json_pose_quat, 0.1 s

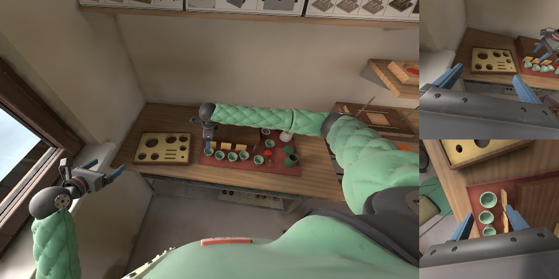R 670 -137 140, 0 0 -100, 96 -28 0, 71. L 532 295 286, 78 -37 -50, -43 -90 0, 110. Base. Head -13 52. Camera 133 -17 865, 59 -14 -79, -22 -97 0
{"right": {"position": [0.670, -0.137, 0.140], "rotation": [0.001, -0.802, -0.598, 0.000], "gripper": 0.071}, "left": {"position": [0.532, 0.295, 0.286], "rotation": [0.111, 0.846, -0.193, 0.485], "gripper": 0.110}, "base": [0.000, 0.000, 0.000], "head": [-0.226, 0.909]}

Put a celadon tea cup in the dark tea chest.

{"right": {"position": [0.667, -0.138, 0.120], "rotation": [0.001, -0.790, -0.613, 0.001], "gripper": 0.067}, "head": [-0.224, 0.908]}
